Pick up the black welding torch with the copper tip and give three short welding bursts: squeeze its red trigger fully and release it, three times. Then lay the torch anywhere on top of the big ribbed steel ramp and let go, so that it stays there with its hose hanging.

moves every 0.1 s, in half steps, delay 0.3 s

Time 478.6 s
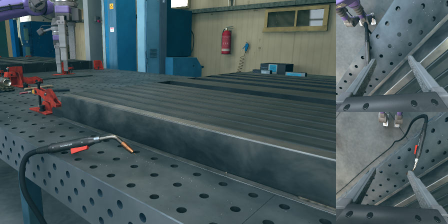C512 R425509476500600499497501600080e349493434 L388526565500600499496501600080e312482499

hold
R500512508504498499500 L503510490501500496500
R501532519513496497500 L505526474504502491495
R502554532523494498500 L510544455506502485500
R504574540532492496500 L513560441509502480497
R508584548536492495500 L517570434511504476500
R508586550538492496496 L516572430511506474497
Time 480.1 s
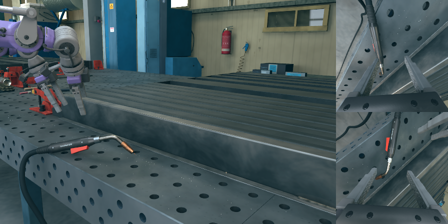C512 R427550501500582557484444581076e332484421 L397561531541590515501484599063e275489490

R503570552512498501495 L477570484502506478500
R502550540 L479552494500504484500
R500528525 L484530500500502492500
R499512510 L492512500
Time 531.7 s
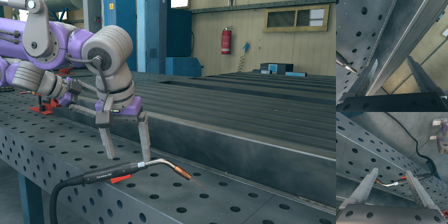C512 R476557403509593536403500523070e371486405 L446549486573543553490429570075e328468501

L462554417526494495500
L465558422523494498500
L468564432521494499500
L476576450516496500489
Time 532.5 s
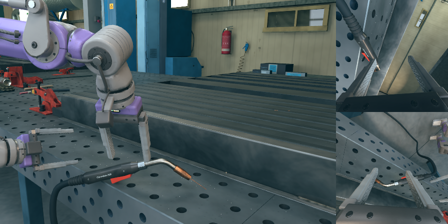C512 R476557403509593536403500523070e371486405 L430573454572515568479412542080e353488462

L498550508
L498526506499500502500
hold
L500502500
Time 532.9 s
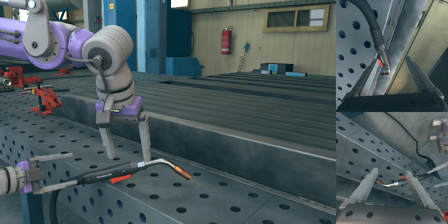C512 R476557403509593536403500523070e371486405 L429589454571513569478411540069e360502451

hold
L502502501502500501503
L510514509507496498500
L519528515512494495495
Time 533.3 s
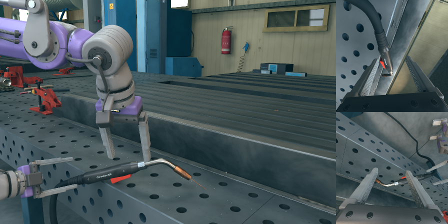C512 R476557403509593536403500523070e371486405 L429591455571514569479411540069e361504450

L527532524512496495500
L530526529509496496500
L529516530
L528508528
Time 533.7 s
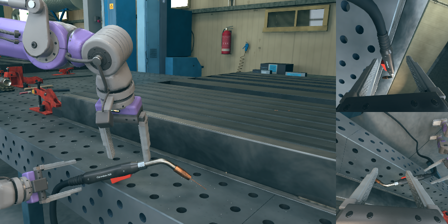C512 R476557403509593536403500523070e371486405 L432595457570508571476409534068e364510448

L524502525
L521500522
L511498511
hold
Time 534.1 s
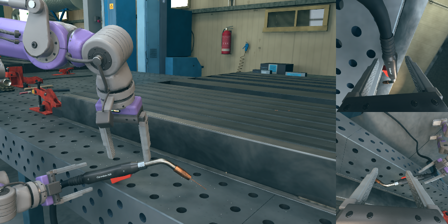C512 R476557403509593536403500523070e371486405 L438598464569505572474408531066e370516450

L500500500
L500500500500500500460
L500500500500500500460
L500500500500500500460
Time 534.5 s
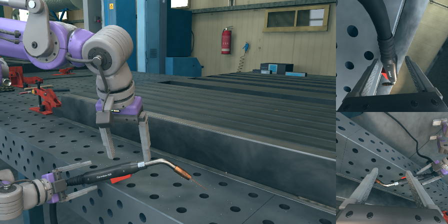C512 R476557403509593536403500523070e371486405 L440598466569505572474408531066e371515452

hold
L500500500502500501460
L500498500500500500460
L498494499
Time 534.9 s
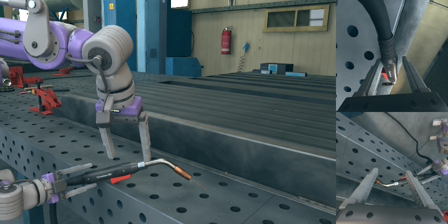C512 R476557403509593536403500523070e372486405 L440598466569505572474408531051e372515452

L498476501496502499500
L498454501490504499500
L499436504480504497500
L503426505473502493500
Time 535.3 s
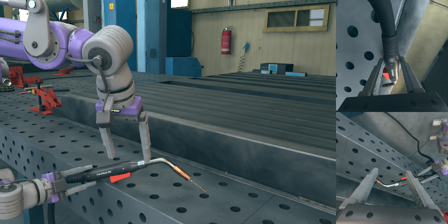C512 R477557403509593536403500523070e371486405 L440597466569506572475408531040e371515452

L506432508469500492500
L507444512467498493500
L507452512464498495500
L507454512464500497500
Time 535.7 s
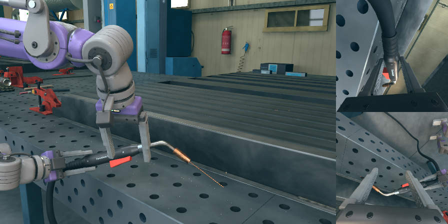C512 R476557403509593536403500523070e372486405 L440584467570518569475415547040e365499460

L507456512463500499500
L506458510465502501500
L506458510464502503500
L506458510464502503500
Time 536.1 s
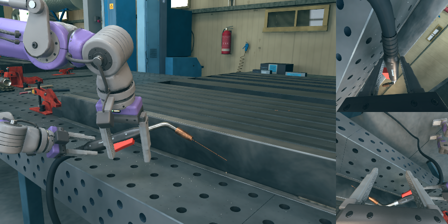C512 R477557403509593536403500523070e372486405 L442575469570533564474429565040e355483473

L505460512465504505500
L504464509469504506500
L500470506476504504500
L499478502483502502500
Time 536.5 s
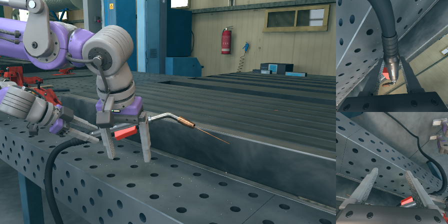C512 R477557403509593536403500523070e372486405 L443567471568552552477448582040e342473488

L500486500
L500492500496500499500
hold
hold
